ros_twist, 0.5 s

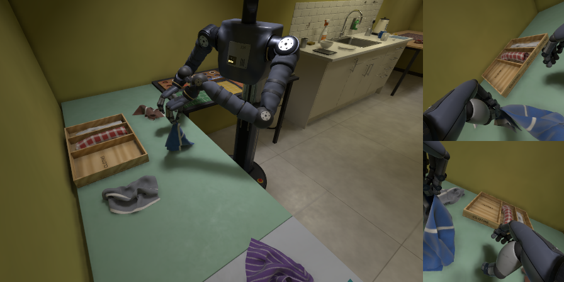R 395 -248 151, 21 19 -96, 91 -41 11, 56, tips 15 11 125, 21 82 125, 4 82 125, -12 83 121, -27 85 109. L 507 -87 205, 12 -4 -99, -77 62 -12, 0, tips 14 -37 126, 20 -50 125, 4 -47 125, -13 -47 121, -28 -48 109. Base. Camera 1059 566 732, -63 -48 -61, -62 78 2

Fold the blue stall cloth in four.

right_twist: {linear: {x: 0.028, y: -0.019, z: 0.004}, angular: {x: 0.28, y: -0.25, z: -0.27}}
right_gripper: {position: 0.056}
right_thumb: {thumb_x: 0.000, thumb_y: 0.000, thumb_z: 0.000}
right_index: {index_x: 0.000, index_y: 0.000, index_z: 0.000}
right_middle: {middle_x: 0.000, middle_y: 0.000, middle_z: 0.000}
right_ring: {ring_x: 0.000, ring_y: 0.000, ring_z: 0.000}
right_little: {little_x: 0.000, little_y: 0.000, little_z: 0.000}
left_twist: {linear: {x: 0.039, y: -0.018, z: 0.070}, angular: {x: -0.05, y: -0.12, z: 0.00}}
left_gripper: {position: 0.000}
left_thumb: {thumb_x: 0.000, thumb_y: 0.000, thumb_z: 0.000}
left_index: {index_x: 0.000, index_y: 0.000, index_z: 0.000}
left_middle: {middle_x: 0.000, middle_y: 0.000, middle_z: 0.000}
left_ring: {ring_x: 0.000, ring_y: 0.000, ring_z: 0.000}
left_little: {little_x: 0.000, little_y: 0.000, little_z: 0.000}
cmd_vel: {linear: {x: 0.000, y: 0.000}, angular: {z: 0.000}}
